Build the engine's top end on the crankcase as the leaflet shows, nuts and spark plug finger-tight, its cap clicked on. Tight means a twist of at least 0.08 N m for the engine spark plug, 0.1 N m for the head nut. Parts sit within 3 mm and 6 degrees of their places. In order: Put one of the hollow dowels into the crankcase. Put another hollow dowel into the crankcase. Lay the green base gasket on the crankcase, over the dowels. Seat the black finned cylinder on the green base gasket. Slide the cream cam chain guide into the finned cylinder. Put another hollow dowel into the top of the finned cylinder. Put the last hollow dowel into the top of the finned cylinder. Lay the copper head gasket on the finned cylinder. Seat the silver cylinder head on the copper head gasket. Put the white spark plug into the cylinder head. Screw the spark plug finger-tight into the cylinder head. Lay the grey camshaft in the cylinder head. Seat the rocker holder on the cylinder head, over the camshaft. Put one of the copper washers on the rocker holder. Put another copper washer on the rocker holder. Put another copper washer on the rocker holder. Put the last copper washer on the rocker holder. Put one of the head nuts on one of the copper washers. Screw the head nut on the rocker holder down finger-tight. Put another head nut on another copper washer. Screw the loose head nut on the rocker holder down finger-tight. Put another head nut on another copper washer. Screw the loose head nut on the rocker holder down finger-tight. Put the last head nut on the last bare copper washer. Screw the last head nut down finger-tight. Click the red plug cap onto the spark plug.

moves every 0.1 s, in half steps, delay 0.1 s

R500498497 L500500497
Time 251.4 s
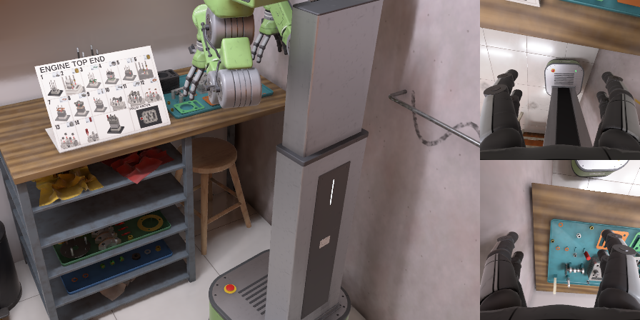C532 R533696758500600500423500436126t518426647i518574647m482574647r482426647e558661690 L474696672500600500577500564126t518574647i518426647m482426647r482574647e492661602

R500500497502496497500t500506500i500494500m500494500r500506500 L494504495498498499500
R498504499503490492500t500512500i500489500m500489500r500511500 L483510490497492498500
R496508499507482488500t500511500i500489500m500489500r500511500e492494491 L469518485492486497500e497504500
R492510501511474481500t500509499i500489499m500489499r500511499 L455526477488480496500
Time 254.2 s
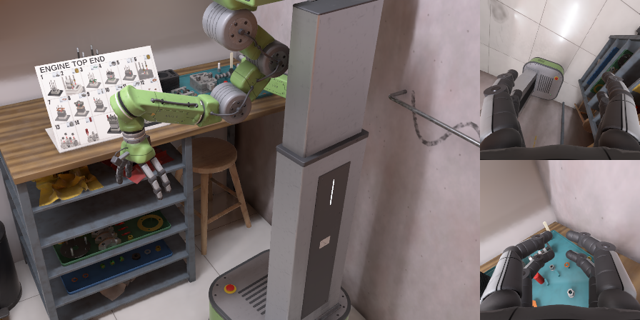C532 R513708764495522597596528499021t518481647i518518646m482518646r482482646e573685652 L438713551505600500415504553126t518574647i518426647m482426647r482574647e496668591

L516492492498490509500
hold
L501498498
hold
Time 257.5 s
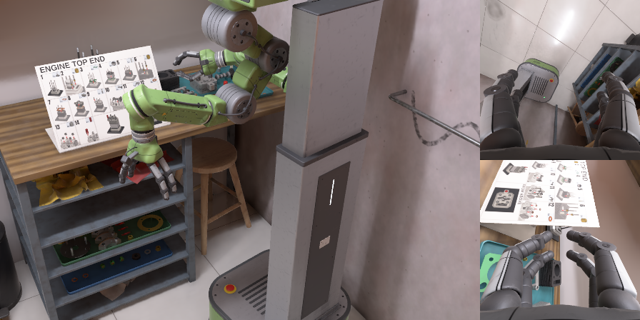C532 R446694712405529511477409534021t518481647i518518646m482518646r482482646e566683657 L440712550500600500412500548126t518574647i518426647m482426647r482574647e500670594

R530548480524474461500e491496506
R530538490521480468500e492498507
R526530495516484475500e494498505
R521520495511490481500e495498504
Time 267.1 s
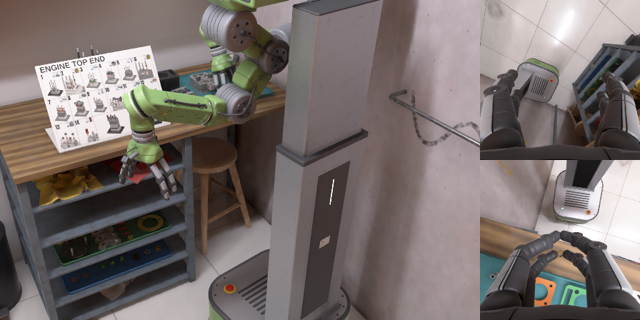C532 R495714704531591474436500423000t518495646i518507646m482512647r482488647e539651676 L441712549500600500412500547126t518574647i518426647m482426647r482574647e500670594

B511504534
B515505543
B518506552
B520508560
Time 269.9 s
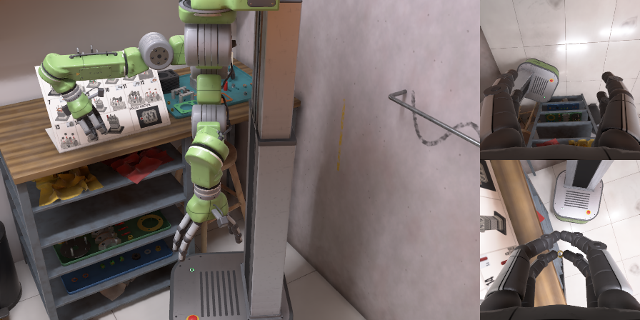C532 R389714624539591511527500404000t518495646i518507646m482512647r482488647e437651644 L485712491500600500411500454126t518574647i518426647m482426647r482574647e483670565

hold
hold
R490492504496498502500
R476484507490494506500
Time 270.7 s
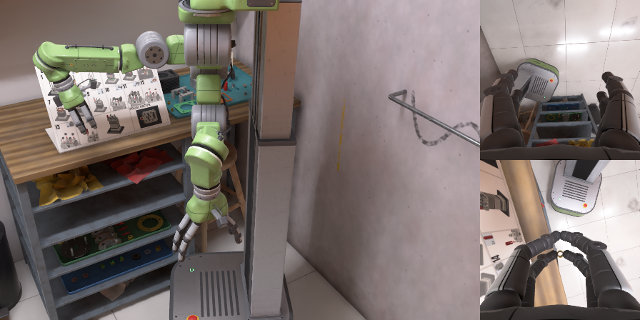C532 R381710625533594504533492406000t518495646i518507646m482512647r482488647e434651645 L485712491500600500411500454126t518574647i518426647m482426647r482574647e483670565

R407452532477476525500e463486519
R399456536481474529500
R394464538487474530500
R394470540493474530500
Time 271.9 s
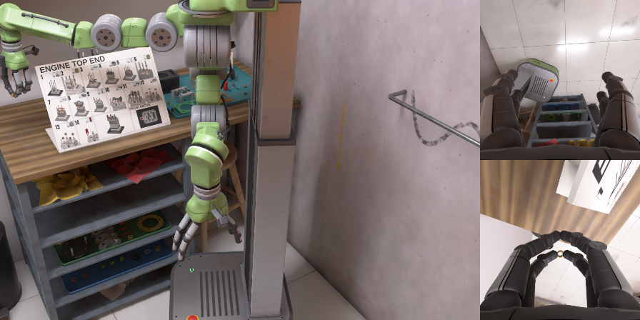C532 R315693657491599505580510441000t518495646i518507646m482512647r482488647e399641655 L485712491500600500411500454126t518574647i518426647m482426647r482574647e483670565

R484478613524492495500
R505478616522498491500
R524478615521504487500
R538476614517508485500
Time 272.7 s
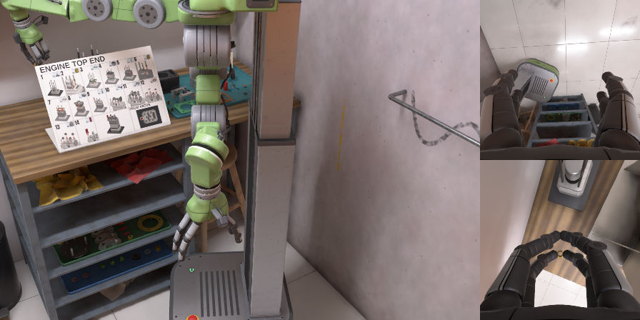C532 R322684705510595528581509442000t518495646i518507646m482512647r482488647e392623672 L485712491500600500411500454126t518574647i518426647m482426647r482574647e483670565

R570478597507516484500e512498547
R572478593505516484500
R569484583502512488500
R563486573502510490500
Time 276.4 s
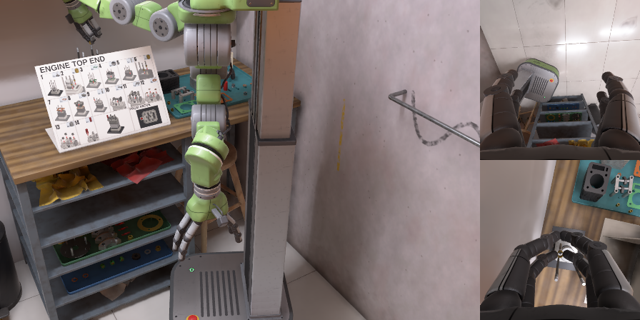C532 R359680750528591529572500430000t518495646i518507646m482512647r482488647e408633694 L485712491500600500411500454126t518574647i518426647m482426647r482574647e483670565

R502506498
R502508498
R502508498
R502508498
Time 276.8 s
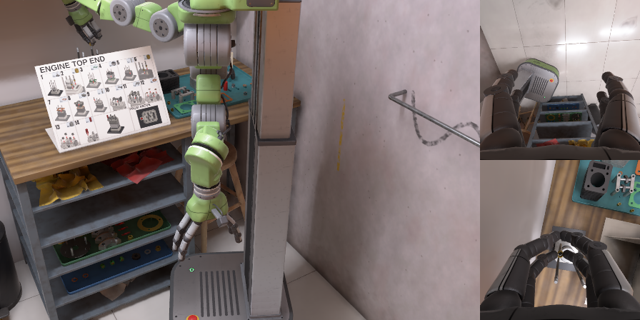C532 R359682750528591529572500430000t518495646i518507646m482512647r482488647e408634694 L485712491500600500411500454126t518574647i518426647m482426647r482574647e483670565

R502506498
hold
R504500498
hold
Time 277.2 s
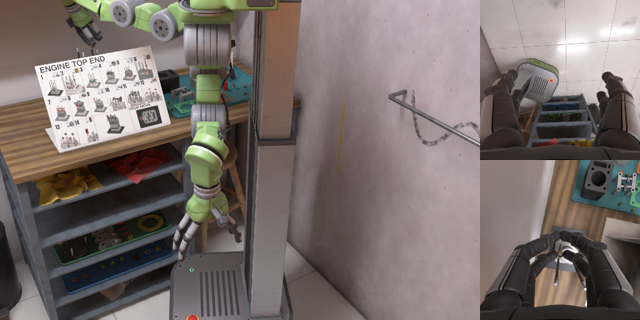C532 R359683750528591529572500430000t518495646i518507646m482512647r482488647e408635694 L485712491500600500411500454126t518574647i518426647m482426647r482574647e483670565

hold
hold
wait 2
R502504500496500504500
R504512500490500512500
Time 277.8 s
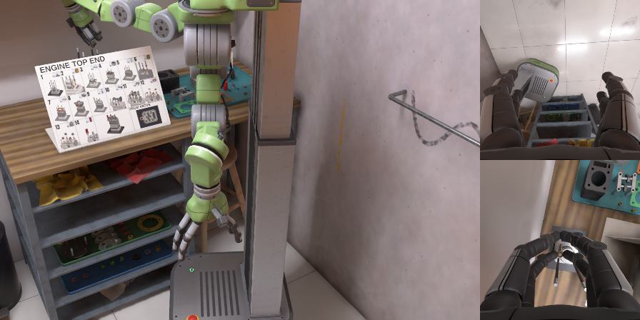C532 R359684750528591529572500430000t518495646i518507646m482512647r482488647e408635694 L485712491500600500411500454126t518574647i518426647m482426647r482574647e483670565

R506522502481500519500
R508530504473500525500
R510540506467500531500
R510548504463500537500
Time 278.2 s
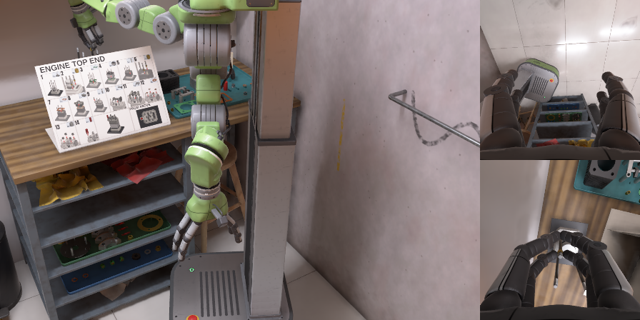C532 R359688750517597517572500430000t518495646i518507646m482512647r482488647e413638697 L485712491500600500411500454126t518574647i518426647m482426647r482574647e483670565

R508550504460500538500
R508550504458498540500
R506550502460500540500
R506550502465500537500
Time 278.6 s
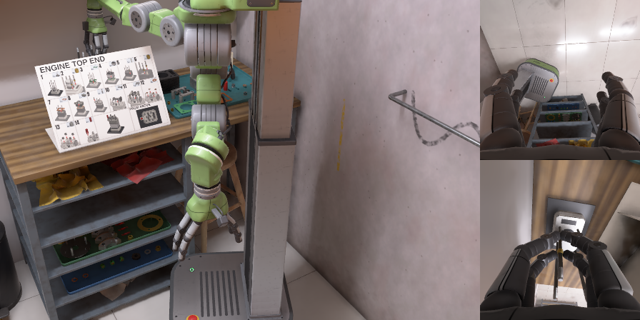C532 R360699751490599489572500431000t518495646i518507646m482512647r482488647e422644705 L485712491500600500411500454126t518574647i518426647m482426647r482574647e483670565

R504554500475500525500
R504560500487500514500
R502560498
R502554498
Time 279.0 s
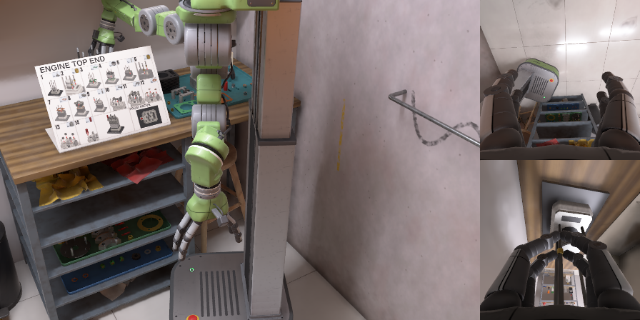C532 R360711751472592471572500431000t518495646i518507646m482512647r482488647e428649711 L486712491500600500411500454126t518574647i518426647m482426647r482574647e483670565

R502538498
R502524498
R502514498
R502510498
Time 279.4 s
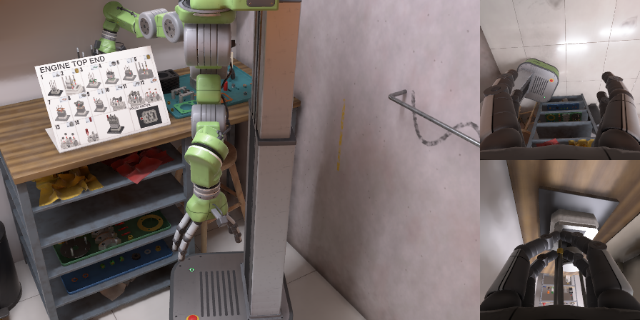C532 R360720751472591471572500431000t518495646i518507646m482512647r482488647e427652711 L485712491500600500411500454126t518574647i518426647m482426647r482574647e483670565

R502506498
hold
hold
hold
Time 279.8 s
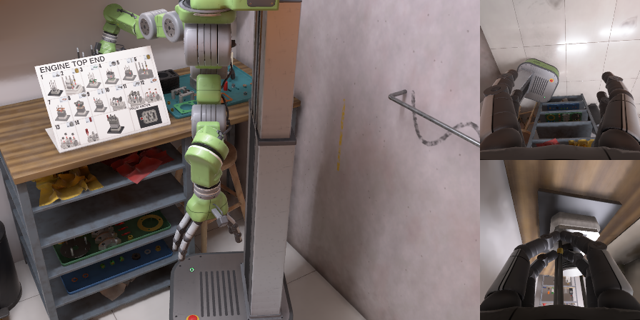C532 R360722751472591471572500431000t518495646i518507646m482512647r482488647e427652711 L485712491500600500411500454126t518574647i518426647m482426647r482574647e483670565

hold
Rt500502499i500495498m500494498r500506498
Rt500497499i500501499m500498498r500502498
Rt500491500i500508500m500503499r500497499
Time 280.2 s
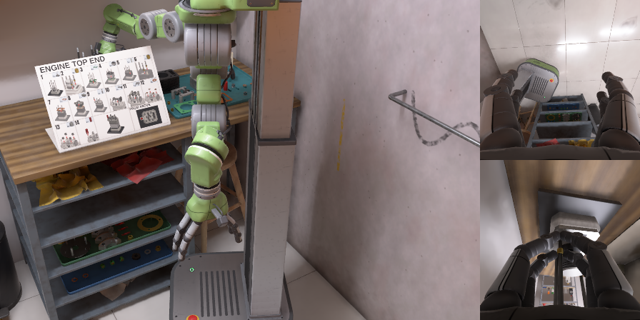C532 R360722751472591471572500431000t518494646i518507646m482512647r482488647e427653711 L485712491500600500411500454126t518574647i518426647m482426647r482574647e483670565

Rt500490501i500510501m500505500r500495500
Rt500492501i500509501m500505500r500495500
hold
Rr500499500
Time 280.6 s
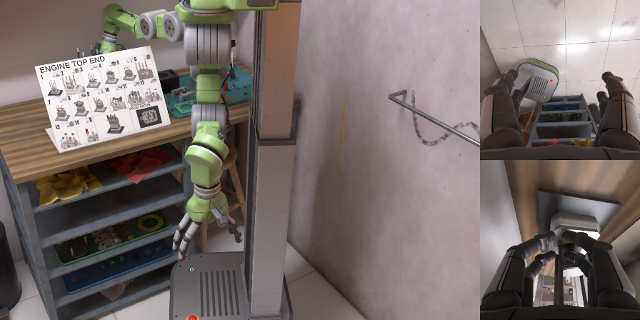C532 R360722751472591471572500431014t518485647i518515647m482515646r482484646e427652711 L485712491500600500411500454126t518574647i518426647m482426647r482574647e483670565

Rm500503501
R504496500
R508490502
R514484507m500501500
R518480509m500499500
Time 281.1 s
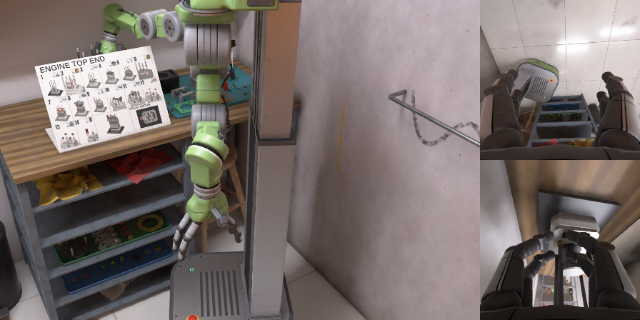C532 R360721751472591471572500431018t518483647i518517647m482518647r482483646e428652711 L485712491500600500411500454126t518574647i518426647m482426647r482574647e483670565

R520480511
R518482509
R512484506
hold
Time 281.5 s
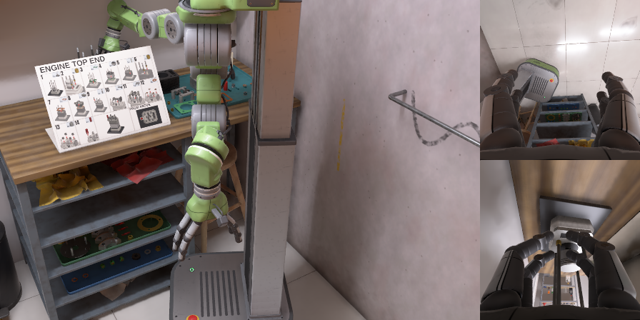C532 R364718754472591471572500431018t518483647i518517647m482517647r482483646e430652712 L485712491500600500411500454126t518574647i518426647m482426647r482574647e483670565

R504496500
hold
hold
R504494496494508500500t500498500i500501500m500501500r500498500
R506490494490516502500
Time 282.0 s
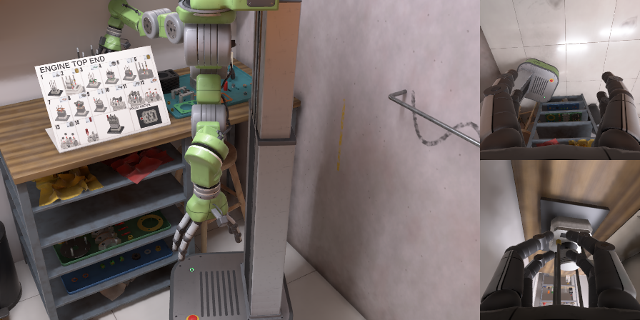C532 R364717754472591471572500431018t518483647i518517647m482517647r482483646e430652712 L485712491500600500411500454126t518574647i518426647m482426647r482574647e483670565

R510482490484526501500
R517474487478534501500i500501500
R527454481470542497500
R535432473466550491500
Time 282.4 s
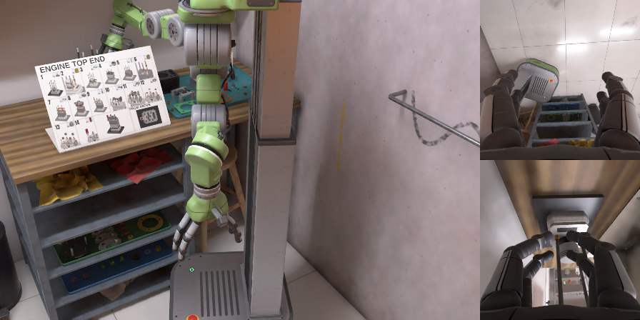C532 R366714753466588467559492419021t518481647i518518647m482518647r482481646e433652712 L485712491500600500411500454126t518574647i518426647m482426647r482574647e483670565

R543414464473554479500
R550412458479554471500
R542430456481556469500
R532452459481556473500
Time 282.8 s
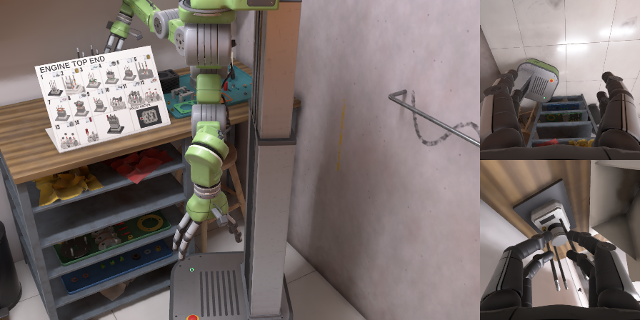C532 R373700747462585465527473407021t518481647i518518647m482518647r482481646e441649704 L485711491500600500411500454126t518574647i518426647m482426647r482574647e483670565

R523472467481548479500
R517484475483540483500
R513490482486530489500
R509492486492520494500e506500490
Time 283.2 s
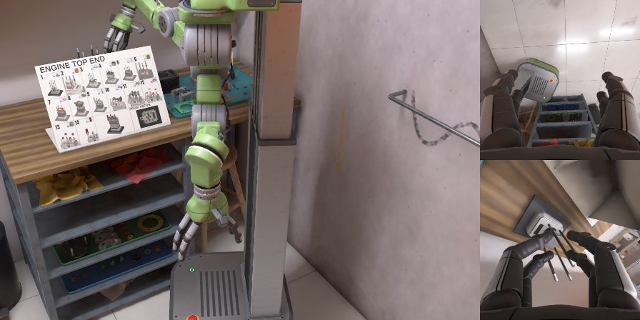C532 R379690739464588468481460410021t518481647i518519647m482518647r482481646e446645697 L485712491500600500411500454126t518574647i518426647m482426647r482574647e483670565

Re502502496
R502496496498502498500
hold
hold
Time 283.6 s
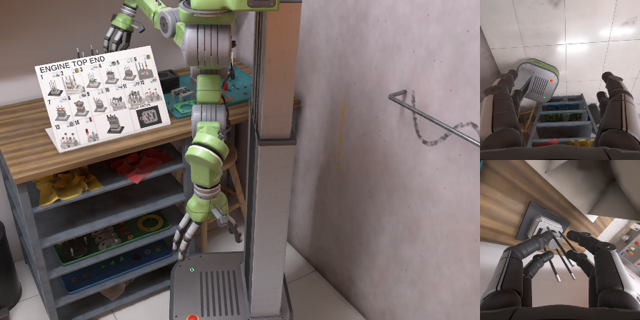C532 R380689738464588468472457414021t518481647i518519647m482518647r482481646e447645695 L485712491500600500411500454126t518574647i518426647m482426647r482574647e483670565

hold
hold
B496498498
B484494493
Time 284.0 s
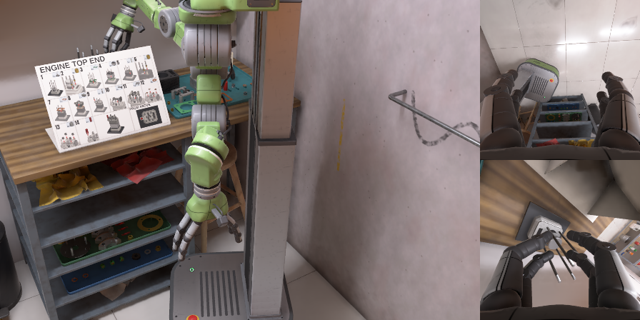C532 R380690738464588468472457414021t518481647i518519647m482518647r482481646e447645695 L485712491500600500411500454126t518574647i518426647m482426647r482574647e483670565

B470489486
B459485480
B455484478
B460486481
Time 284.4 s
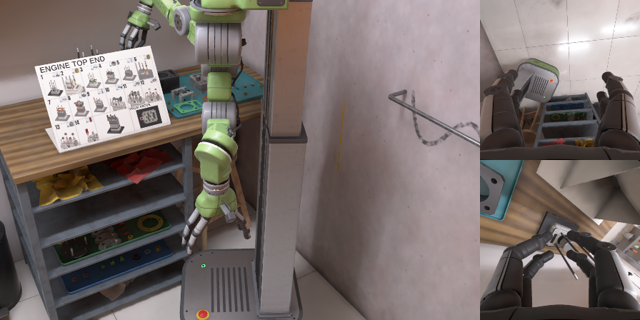C532 R399689748463588470468457415021t518481647i518519647m482518647r482481646e461644702 L493712497500600500409500459126t518574647i518426647m482426647r482574647e491670570

B474491488
R486502490 B490496495
hold
hold
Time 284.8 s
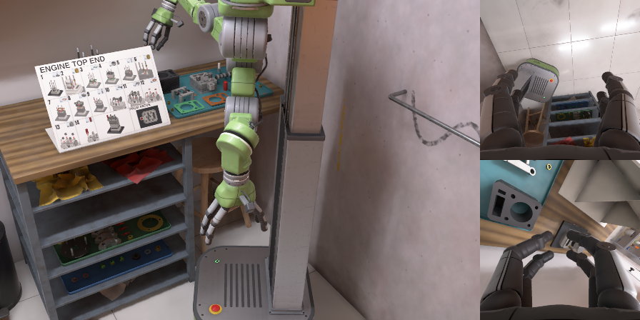C532 R414689757461587471466457417021t518481647i518519647m482518647r482481646e476645708 L500711503499600500408499461126t518574647i518426647m482426647r482574647e502670576

R496500498
hold
hold
hold
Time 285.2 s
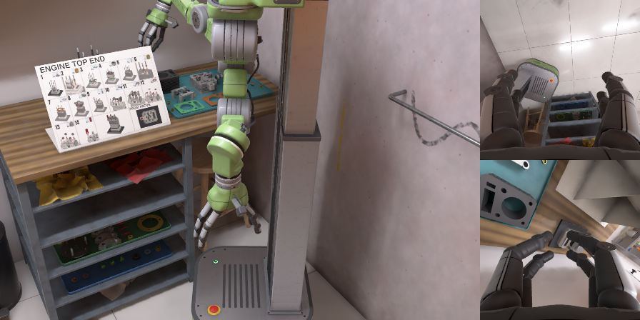C532 R411690755462588471465457416021t518481647i518519647m482518647r482481646e475645708 L498712502500600500408500461126t518574647i518426647m482426647r482574647e501670576

hold
hold
hold
R502506492496508498500
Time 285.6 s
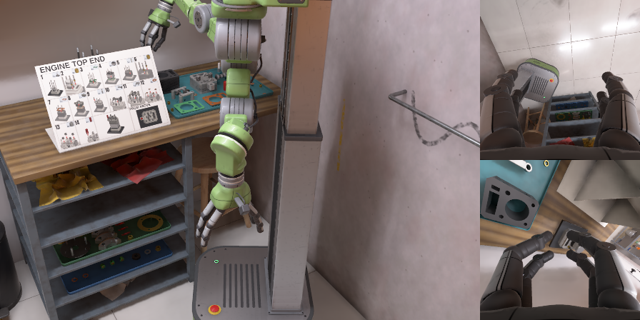C532 R412690756462588471465457417021t518481647i518519647m482518647r482481646e475645708 L498712502500600500408500461126t518574647i518426647m482426647r482574647e501670576

R510514490492516496500e508520492 Le500498500
R515522483486526495500e512522488
R517528477480534493500e515528481 Le500496500
R521536469474544489500e521532473 Le500496500
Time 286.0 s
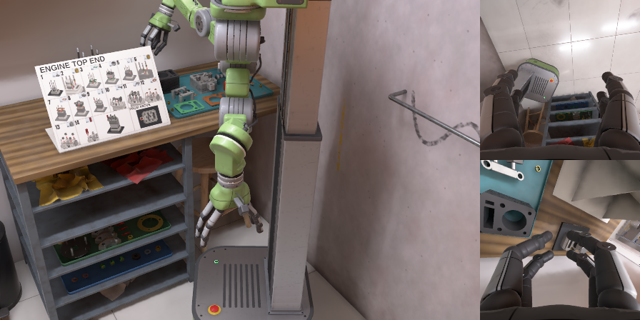C532 R414693753460587470453452426021t518481647i518519647m482518647r482481646e477648707 L498711502500600500408500461126t518574647i518426647m482426647r482574647e501670576

R523542461470552487500
R524542457467560485500
R526542457467562483500
R530540455467562481500
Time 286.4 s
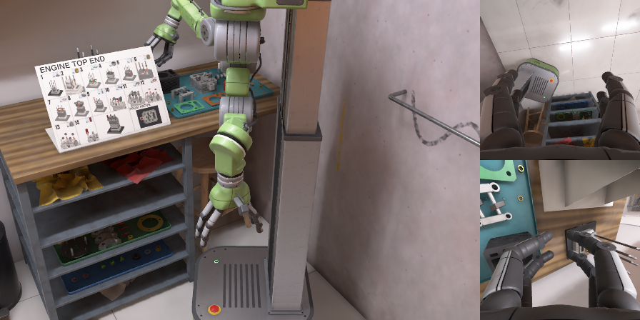C532 R418702745456584468425446463021t518481647i518519647m482518647r482481646e482653699 L498712502500600500408500461126t518574647i518426647m482426647r482574647e501669576

R532536455467564481500
R530534453467564481500
R530534451465562481500
R530534449465562481500
